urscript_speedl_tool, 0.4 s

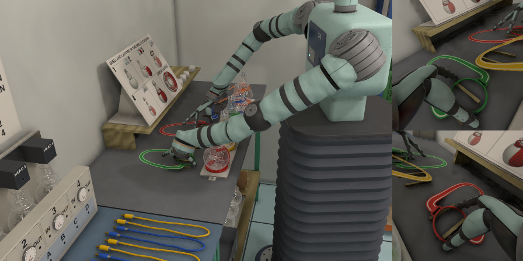R 3 784 1533, 9 92 -38, -99 5 -11, 81, tips 7 3 106, 24 82 106, 4 132 82. L -82 783 1241, 31 89 35, 81 -6 -58, 81, tips 13 10 103, 18 -88 105, 4 -129 85. Base. Camera 1596, -2 47 88, 100 5 0

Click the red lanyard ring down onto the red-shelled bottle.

speedl(in_tool([0.000, 0.000, 0.000, 0.00, 0.00, 0.00]), a=5) # right
rq_move(14) # right
set_thumb([0.000, 0.000, 0.000]) # right
set_index([0.000, 0.000, 0.000]) # right
set_middle([0.000, 0.000, 0.000]) # right
speedl(in_tool([0.008, 0.010, 0.011, 0.00, 0.00, 0.04]), a=5) # left
rq_move(0) # left
set_thumb([0.000, 0.000, 0.000]) # left
set_index([0.000, 0.000, 0.000]) # left
set_middle([0.000, 0.000, 0.000]) # left
set_base([0.000, 0.000, 0.000])
